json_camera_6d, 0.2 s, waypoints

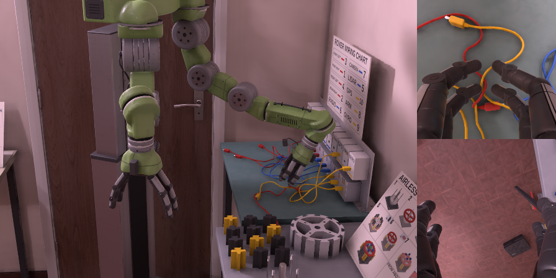R -159 160 1289, -1 93 37, 96 12 -27, 126, tips 18 -74 147, 18 74 147, -18 74 147, -18 -74 147. L 291 148 1977, -46 82 35, 10 -34 94, 12, tips 18 14 147, 18 -14 147, -18 -14 146, -18 14 146. Base. Camera 918, 1 -93 -37
{"right": {"position": [-0.159, 0.160, 1.289], "rotation": [0.291, -0.350, 0.891, 0.957, 0.115, -0.267], "gripper": 0.126, "thumb": [0.018, -0.074, 0.147], "index": [0.018, 0.074, 0.147], "middle": [-0.018, 0.074, 0.147], "ring": [-0.018, -0.074, 0.147]}, "left": {"position": [0.291, 0.148, 1.977], "rotation": [-0.882, -0.465, -0.080, 0.095, -0.341, 0.935], "gripper": 0.012, "thumb": [0.018, 0.014, 0.147], "index": [0.018, -0.014, 0.147], "middle": [-0.018, -0.014, 0.146], "ring": [-0.018, 0.014, 0.146]}, "base": [0.000, 0.000, 0.000]}

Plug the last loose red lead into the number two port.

{"right": {"position": [-0.158, 0.160, 1.289], "rotation": [0.291, -0.349, 0.891, 0.957, 0.115, -0.267], "gripper": 0.126, "thumb": [0.018, -0.074, 0.147], "index": [0.018, 0.074, 0.147], "middle": [-0.018, 0.074, 0.147], "ring": [-0.018, -0.074, 0.147]}, "left": {"position": [0.296, 0.148, 1.976], "rotation": [-0.860, -0.510, 0.029, 0.233, -0.341, 0.911], "gripper": 0.012, "thumb": [0.018, 0.014, 0.147], "index": [0.018, -0.014, 0.147], "middle": [-0.018, -0.014, 0.147], "ring": [-0.018, 0.015, 0.147]}, "base": [0.000, 0.000, 0.000]}
